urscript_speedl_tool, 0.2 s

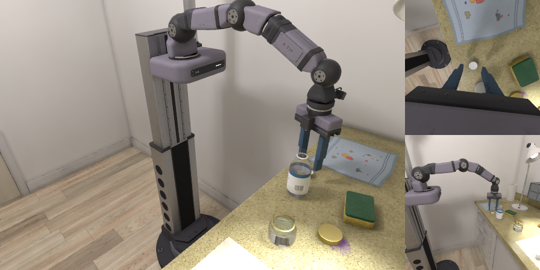R 300 496 683, -1 100 1, 39 1 -92, 55. Camera 553, -3 49 87, 100 5 0

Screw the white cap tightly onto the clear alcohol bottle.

speedl(in_tool([0.000, 0.000, 0.000, 0.00, 0.00, 0.00]), a=5)
rq_move(145)
